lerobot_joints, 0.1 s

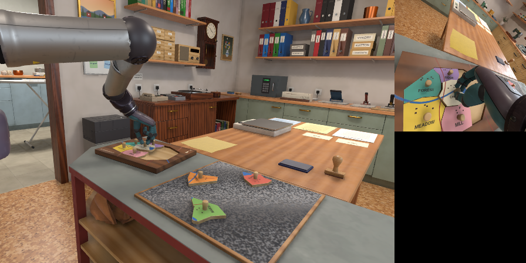R joints 21 84 66 85 -122 71 106, 656 119 53, 3 3 -100, 87 -50 1, 7, tips 15 37 124, 23 59 125, 6 57 125, -10 42 58, -22 41 53. Torso joints 696. Camera -14 -565 330, 82 53 -24, 55 -83 5
{"j1.pos": 21.1, "j2.pos": 84.3, "j3.pos": 66.3, "j4.pos": 84.7, "j5.pos": -121.8, "j6.pos": 70.6, "j7.pos": 106.1, "grip.pos": 7, "thumb_x.pos": 15.3, "thumb_y.pos": 36.9, "thumb_z.pos": 123.8, "index_x.pos": 23.3, "index_y.pos": 59.4, "index_z.pos": 125.3, "middle_x.pos": 5.9, "middle_y.pos": 57.4, "middle_z.pos": 124.5, "ring_x.pos": -9.9, "ring_y.pos": 41.5, "ring_z.pos": 58.2, "little_x.pos": -21.6, "little_y.pos": 40.7, "little_z.pos": 53.0, "t1.pos": 695.7}

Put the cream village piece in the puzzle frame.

{"j1.pos": 21.1, "j2.pos": 84.4, "j3.pos": 66.3, "j4.pos": 84.8, "j5.pos": -121.9, "j6.pos": 70.5, "j7.pos": 106.3, "grip.pos": 0, "thumb_x.pos": 15.4, "thumb_y.pos": 41.1, "thumb_z.pos": 122.6, "index_x.pos": 23.4, "index_y.pos": 57.1, "index_z.pos": 124.0, "middle_x.pos": 5.9, "middle_y.pos": 55.5, "middle_z.pos": 124.0, "ring_x.pos": -10.0, "ring_y.pos": 41.9, "ring_z.pos": 58.1, "little_x.pos": -21.3, "little_y.pos": 40.7, "little_z.pos": 53.1, "t1.pos": 695.7}
